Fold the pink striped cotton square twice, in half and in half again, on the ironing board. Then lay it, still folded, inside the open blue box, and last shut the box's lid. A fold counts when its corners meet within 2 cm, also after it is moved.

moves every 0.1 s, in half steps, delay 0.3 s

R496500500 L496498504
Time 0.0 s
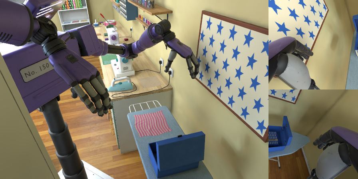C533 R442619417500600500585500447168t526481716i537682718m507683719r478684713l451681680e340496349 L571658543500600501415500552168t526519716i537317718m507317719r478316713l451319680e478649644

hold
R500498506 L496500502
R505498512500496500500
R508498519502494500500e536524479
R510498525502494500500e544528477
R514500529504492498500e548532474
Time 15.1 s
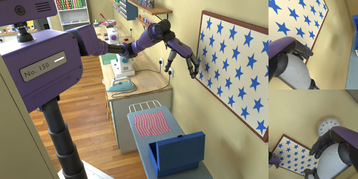C533 R485490503537593502593463505058t527540717i536623719m507624719r478625713l452629691e360488411 L571657543500600501415500552168t526519716i537317718m507317719r478316713l451319680e478649644

E547573
E568605
E583628
E590639
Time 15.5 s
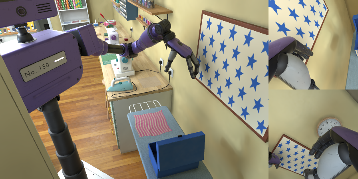C533 R485490503537593502593463505058t527540717i536623719m507624719r478625713l452629691e360488411 L571657543500600501415500552168t526519716i537317718m507317719r478316713l451319680e478649644

E588636
E578621
E561595
E539560
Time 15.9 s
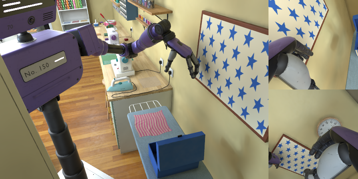C533 R485490503537593502593463505058t527540717i536623719m507624719r478625713l452629691e360488411 L571657543500600501415500552168t526519716i537317718m507317719r478316713l451319680e478649644

hold
hold
hold
hold
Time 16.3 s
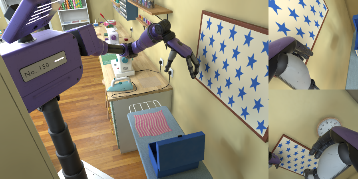C533 R485490503537593502593463505058t527540717i536623719m507624719r478625713l452629691e360488411 L571657543500600501415500552168t526519716i537317718m507317719r478316713l451319680e478649644

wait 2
R520530502500498502500 Lt500498501i500502501m500503500r500503500l500502501
R546566502498498504500 Lt500490501i500511501m500511500r500511500l500508504
R564588501498498506500e571538479 Lt500488501i500512501m500512500r500512500l500508504
R566590499500498506500e568538477 Lt500486501i500512500m500512500r500512500
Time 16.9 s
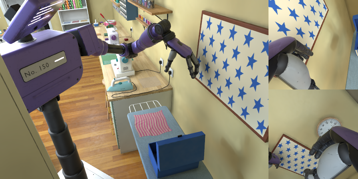C533 R485490503537593503593463505058t527540717i536623719m507624719r478625713l452629691e362488411 L571657543500600501415500552168t526519716i537318718m507317719r478316713l451319680e478649644

R556588498500498506500e568542473 Lt500487500i500511500m500512500r500512500
R546586492500498504500e566542469 Lt500488500i500511500m500512500r500512500l500502501
R543586489500498504500e564542465 Lt500488500i500511500m500512500r500512500
R545590488500498504500e564544467 Lt499488500i500511500m500512500r500512500l500502501
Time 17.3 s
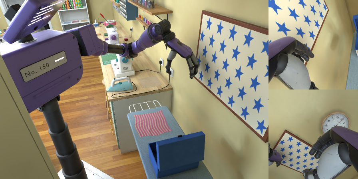C533 R500510503532595502594467507058t527540717i536623719m507624719r478625713l452629691e372494408 L571658543500600501415500552144t527503718i537333720m507332719r478331713l451328684e478649644

R548594494500498506500e564548475 Lt500489500i500511500m500512500r500512500l501503501
R550594500500498506500e567554487 Lt500490500i500511500m500512500r500512500l501503501
R544594503500498506500e567556489 Lt500491500i500511500m500512500r500512500l500505503
R538596501500498506500e577566480 L494498504t500491500i500512500m500512500r500512500l500511505
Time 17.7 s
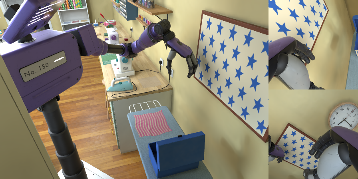C533 R511532500528596502596472509058t527540717i536623719m507624719r478625713l452629691e381500404 L571657543500600501415500552109t526485718i537350720m507350719r478350713l451331686e478649644

R534596501500498506500e590582469 Lt500491500i500512500m500512500r500512500l500519505
R532598500498498506500e584584475 L494500502t500491500i500512500m500512500r500512500l501520503
R532604504498498506500e571578487 L490510503500498500500t500492500i500506500m500505500r500505500l500512500
R529602510501498508500e567580489 L485516507500496502500t500491500i500506500m500505500r500505500l500509499
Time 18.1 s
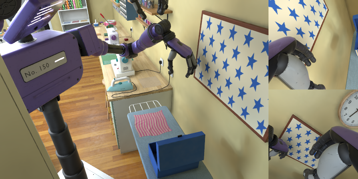C533 R520551501523597502597477511058t527540717i536623719m507624719r478625713l452629691e394511402 L571657544500600501415500552085t526475718i537363720m507364719r478363713l451340690e478649644

R525600510501498508500e562578491 L477522510500496502500t500503500i500501500m500501500r500503500l500512500
R522600504498496506500e554572494 L471528508500496504500t500495499i500507499m500504499l500514500
R522600502498496506500 L467538509500494504500t500498500i500502500m500502500l500502500
R522596504500498504500e556582492 L467542509500494506500t500495500l500504500
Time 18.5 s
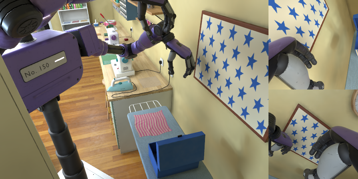C533 R528577502515599502598485513058t527540717i536623719m507624719r478625713l452629691e405524401 L569660545500600500413500550065t526465718i536374720m507374719r478374713l452362691e475652645

R520598504500498504500e557592488 L463546511502494506500t500497500
R518598503500496504500e551588488 L459548511503492508500t500490498i500505499m500503499
R518600499498496506500e540578493 L455552510503492508500t500499500i500501500m500501500
R516600499500496504500e538574495 L455552510503492508500t500501501i500499500
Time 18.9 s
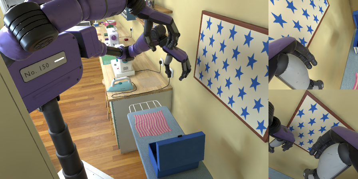C533 R532597502511599501598489516058t527540717i536623719m507624719r478625713l452629691e415537400 L563668546499600499411499546060t526463718i536376720m507375719r478374713l452369691e467660646

R512602499500496504500e533574491 L457552511503492508500
R510604497500496504500e531574492 L457554509503492510500m500499500
R508602495498498502500 L457552509503492508500
R506600500500498502500 L459552509503492508500
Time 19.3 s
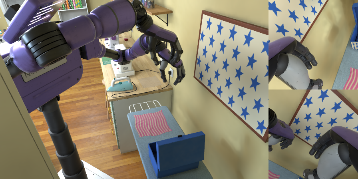C533 R537620502505600501598495519058t527540717i536623719m507624719r478625713l452629691e421550400 L554679549496600499408496539057t526460718i536377719m507377719r478375713l452371691e458668647

R502598500500496502500e533604487 L457550509503492508500
R500598500500496502500e529602488 L459550511503492508500
R498604498498496502500e519584492 L459552509503492508500
R494604500498496502500e516576497 L457552511503492508500
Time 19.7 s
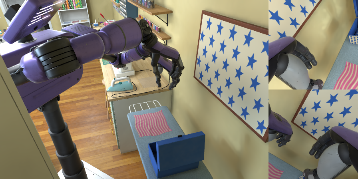C533 R539646502500600500597500523058t527540717i536623719m507624719r478625713l452629691e427565399 L544692552491600499405492531058t526460718i536376719m507376719r478375713l452371691e448675647

R490602503500496502500e518592495 L455552512501492508500
R488600503500496502500e515606491 L457550513500492506500
R484600503500496502500e513612493 L461550511502492506500
R482600505500498502500e510608499 L463546509502494506500
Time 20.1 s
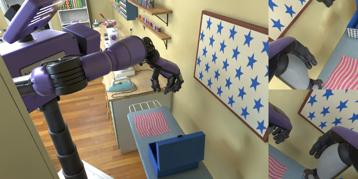C533 R538669502497600499597503526058t527540717i536623719m507624719r478625713l452629691e430580398 L535704554487599498404488524058t526460718i536376719m507376719r478375713l452371691e436681647

R479598508498498502500e502604502 L465544509500494506500
R475598508498496502500e498608502 L465542511500492506500e500512494
R473596510500496502500e496606502 L467538511500494506500
R473596508500496502500e490618503 L469536508500494504500
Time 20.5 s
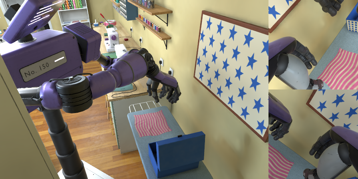C533 R535689502494600498596506528058t527540717i536623719m507624719r478625713l452629691e432600397 L528713556485599498403486518058t526460718i536376719m507376719r478375713l452371691e425684647

R475584508500496502500e482626505 L473530508500494504500
R470580504498496502500e477622508 L471532508502494504500
R472572504e481588508 L477528508502496504500
R476562504500498500500e488552507 L481524508500496502500
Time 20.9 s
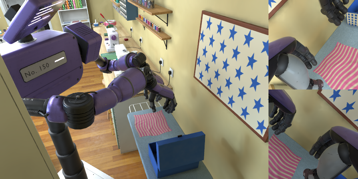C533 R530710504492600498595508531058t527540717i536623719m507624719r478625713l452629691e430623398 L521722558482598497402483513058t526460718i536376719m507376719r478375713l452371691e416687648

R480552504500498502500e488540507 L480522506500496502500
R484540503500498502500e485548509 L482518505500498502500
R484528503e485550509 L486512505500498502500
R490512501e490530507 L492506503
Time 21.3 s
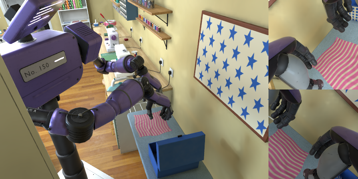C533 R525725505491600497594510533058t527540717i536623719m507624719r478625713l452629691e427637398 L517728560480598496402481509058t526460718i536376719m507376719r478375713l452371691e410688647

hold
hold
hold
L496500502
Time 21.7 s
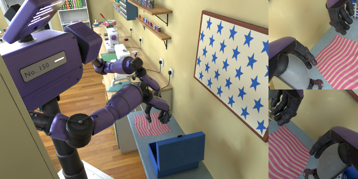C533 R523731505490599497594510534058t527540717i536623719m507624719r478625713l452629691e424643399 L515730560480598496402480507058t526460718i536376719m507376719r478375713l452372691e409688647

hold
R498498500
hold
R498498500
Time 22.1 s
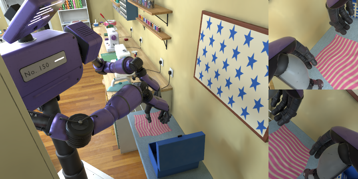C533 R523731505490599497594510534058t527540717i536623719m507624719r478625713l452629691e425643399 L515731560479598496402480508058t526460718i536376719m507376719r478375713l452371691e409688647

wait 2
R496522502500498498500 L496522496502500494500
R496548502502498496500 L493548492501498488500
R494568502502500494500 L491568491501498484500
R494572502503500492500e471572508 L491572491501500482500
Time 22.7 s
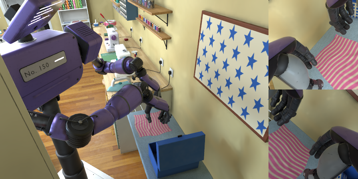C533 R524732505491599497593510534058t527540717i536623719m507624719r478625713l452629691e424644399 L515732560481598497402481507058t526460718i536376719m507376719r478375713l452372691e407689647

R492570503503500492500e469572508 L491570491501500484500
R492564501503500492500 L492562495501498486500
R496552500 L494552496499498486500
R496544500502500494500 L494546498497500490500
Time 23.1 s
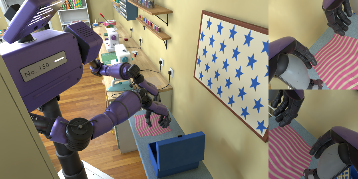C533 R523748506494600498593506535058t527540717i536623719m507624719r478625713l452629691e419656400 L514748558491600499401491507058t526460718i536376719m507376719r478375713l452372691e394692644

R494534500502500494500 L494534500497500492500
R494526500 L496524502
R496514500 L494514502
L496504502500500498500
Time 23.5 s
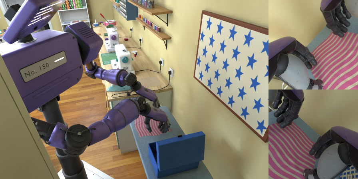C533 R523757506498600499593502535058t527540717i536624719m507624719r478625713l452629691e416662401 L514757557498600499400498506058t526460718i536376719m507376719r478375713l452372691e385694640

hold
hold
R496504500i501501500 L498504500
R496506500 L498508500
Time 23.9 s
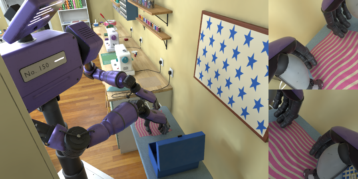C533 R523759506499600500594501535058t527540717i536623719m507624719r478625713l452629691e415664401 L514759557500600498400500506058t527460718i536376719m507376719r478375713l452372691e383694640

R496506500500500500500 L498508502
Ri500502501 Lt500500499
hold
Rt500500501 Li501499500
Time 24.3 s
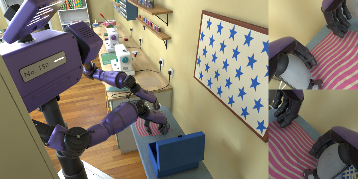C533 R523760506500600500594500535058t526540717i537623719m507624719r478625713l452629691e415664400 L514759557499600499400499506058t526461718i536376719m507376719r478375713l452372691e383694640

Lm499499501
Rt500504500i500496500m500496500r500495500l500495500 Lt500497500i500504500m500504500r500505500l500505500
R498504500t500505500i500495500 L498504502i500504500
Ri500495500m500495500r500495500l500495500 Lm500504500r500505500l500505500
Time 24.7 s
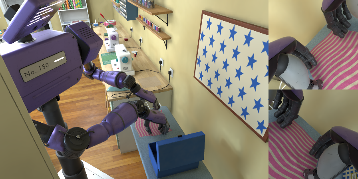C533 R523760506500600500594500535057t526540718i536623719m507624719r478625713l452629691e415664400 L514760557500600498400500506058t526461717i537377719m507376719r478375713l452372691e382694640

R496504500t500505500i500494500m500496500r500495500l500495500 L496504502t500497500i500504500m500504500r500505500l500505500
Rt500505500i500494500m500496500r500495500l500495500 Lt500497500i500504500m500504500r500505500l500505500
Rt500505500i500493500m500496500r500495500l500495500 Lt500497500i500504500m500504500r500505500l500505500
Rt500505500i500493499m500496500r500495500l500495500 Lt500496500i500505500m500504500r500505500l500505500
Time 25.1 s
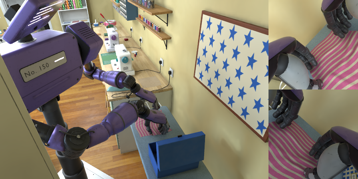C533 R523759506500600500594500535046t526546718i536619720m507618719r478617713l452621691e415664400 L514760557500600498400500506051t526458717i537381719m507382719r478382713l452379691e383694640

Rt500505500i500492499m500496500r500495500l500494500 Li500505500m500504500r500505500l500505500
Rt500505499i500493499m500496500r500495500l500494500 Lt500496500i500505500m500504500r500505500l500506500
Rt500505500i500495500m500496500r500495500l500494500 Lt500496500i500506500m500504500r500505500l500506500
Ri500496500m500496500r500495500l500494500 Lt500496500i500506499m500504500r500505500l500506500
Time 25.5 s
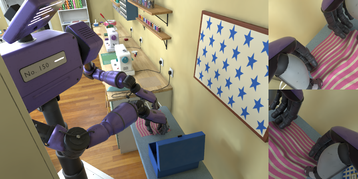C533 R523759506500600500594500535036t527551718i536612719m507613719r478611713l452615691e415664400 L514759557500600498400500506044t527455717i537384720m507386719r478388713l452385691e382694640

Rt500504500i500496500m500496500r500495500l500494500 Lt500496500i500507499m500504500r500505500l500506500
Rt500505500i500495500m500496500r500495500l500494500 Lt500495500i500506499m500504500r500505500l500506500
Rt500506500i500495500m500496500r500495500l500494500 Li500504500m500504500r500505500l500506500
Rt500506500i500495500m500495500r500495500l500494500 Lt500495500i500503500m500504500r500505500l500506500
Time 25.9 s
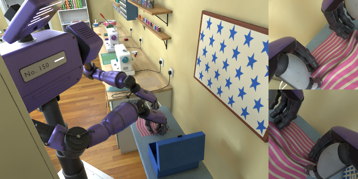C533 R523759506499600500594501535026t527555718i536607719m507608719r478605713l451607691e415664401 L514760557500600498400500506034t527451717i537390719m507391719r478394713l451393691e382694640

Rt500506500i500494500m500495500r500495500l500494500 Lt500494500i500503500m500504500r500505500l501506500
Rt500507499i500494500m500495500r500495500l501494500 Lt500493500i500504500m500504500r500505500l501506500
Rt500508499i500494499m500495500r500495500l501494500 L500504502t500493499m500504500r500505500l500506500
Rt499506499i500493499m500495500r500495500l500494500 Lt500492499i500504500m500504500r500505500l500506500
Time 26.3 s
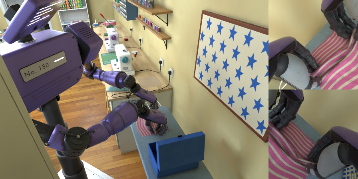C533 R523759506499600500594501535016t527560718i536601720m507602719r478598713l451599691e415664401 L514759557499600498400499506026t526448718i537395719m507396719r478401713l451401691e383694640

Rt499504500i500494500m500495500r500495500 Lt500493499i500504500m500504500r500505500
Rt500504500i500495500m500495500r500495500 Lt500494500i500504500m500504500r500505500
Rt500504500i500499499m500495500r500496500 Lt500495500i500504500m500504500r500505500
Rt500504500i500500499m500495500 Lt500495500i500505500m500505500
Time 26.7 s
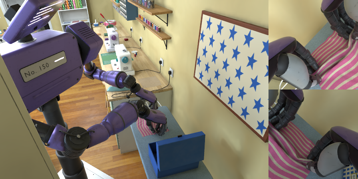C533 R523759506500600500594500535001t526568717i537595720m507596719r478592713l452592691e415664400 L514760557499600498400499506014t526440717i537400719m507401719r478407713l452408691e383694640

Rt500505500m500495500 Lt500494500i500504500m500505500
Rt500505500m500496500 Lt500494500i500505500m500505500
Rt500501500m500499500 Lt500494500i500505500m500505500
Rt501514495i499491497m500495497 Lt500493500i500505500m500505500
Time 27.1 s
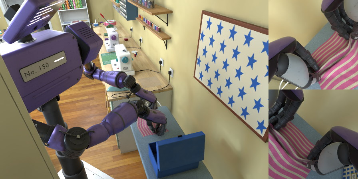C533 R523759506500600500594500535000t526572718i537595720m507590720r478588713l451591691e415664400 L514759557499600498400500506004t527435718i537404720m507407719r478412713l452409691e383694640

Rt503527490i499484495m500492496 Lt500492499i500506500
Rt504536485i499480493m501489495 Lt500491499
Rt504536485 Lt500489497i499505498m500502499
Ri498480492m501490495 Lt502475491i498512495m500505497
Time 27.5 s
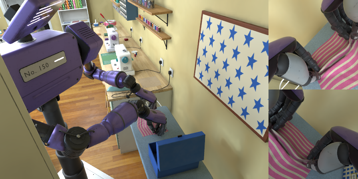C533 R523759506499600500594501535000t526572718i537595720m507590720r478588713l451591691e415664401 L514759557499600498400499506000t526433719i537409720m507412719r478412713l452409691e383694640

Lt504462485i498520492m500508495
Lt504460484i498523491m501509495
hold
hold
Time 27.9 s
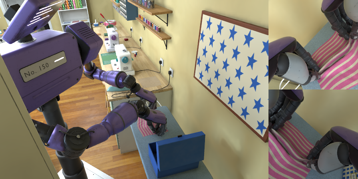C533 R523759506500600500594500535000t526573718i538594720m507590720r478588713l451591691e415664400 L514759557499600498400499506000t526431719i537408721m507413719r478412713l452409691e383694640

R496482494496498506500 L496482496498498504500
R493456488495498510500e520464502 L495458488497498512500e578512496
R495430482495498514500e528448500 L492434481497500518500e608512498
R492422475491498519500e531442506 L490424473498500522500e624516491
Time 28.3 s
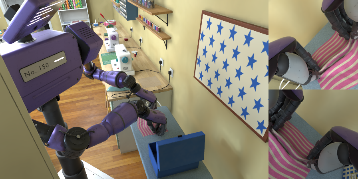C533 R523759505498600499593502535000t526573718i538594720m507590720r478588713l451591691e415663400 L514758557498600498400498505000t527430719i538408721m508413718r478412713l452409691e384695640

R490420469490496523500e529440512 L485420467496500524500e631518480
R488420469490496525500e527442516 L483424463496500524500e634518472
R487428467492496523500e523448516 L483430465498500522500
R486434469492496521500 L483436465498500522500
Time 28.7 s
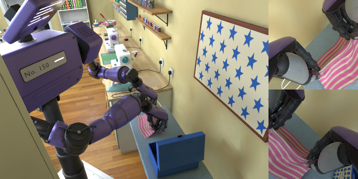C533 R521743500487599494592514537000t526573718i538595720m507590720r478588713l452591691e421652398 L511743550484599494401485504000t527430719i538408721m508413719r478412713l452409691e400695640

R488442471491498519500 L484442469498500520500e625494480
R490452479493498515500 L486452477497502516500e618476499
R493472488495498510500 L493472488497502510500e584480500
L496490498
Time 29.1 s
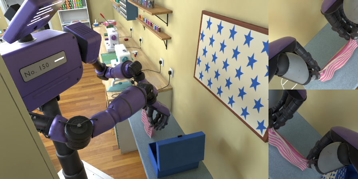C533 R517729492473596489588529538000t526573718i538595720m507590720r478588713l452591691e425643397 L506729542471595492404471504000t527430719i538408721m508413719r478412713l452409691e419696637

R496496498
hold
hold
hold
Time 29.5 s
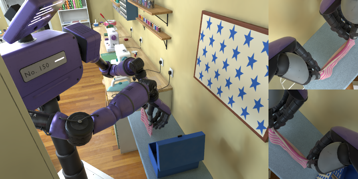C533 R517726490469594487586534538000t526573718i538595720m507590720r478588713l451591691e426640398 L505725541467594491406467505000t527430719i538408721m508413719r478412713l452409691e425693639

hold
L494498502
hold
hold
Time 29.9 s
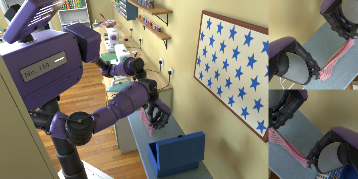C533 R517725490469594487586534538000t526574718i538595720m507590720r478588713l451591691e426640398 L506725541466594491406467505000t527430719i538408721m508413719r478412713l452409691e425693639

L498500500
hold
hold
hold
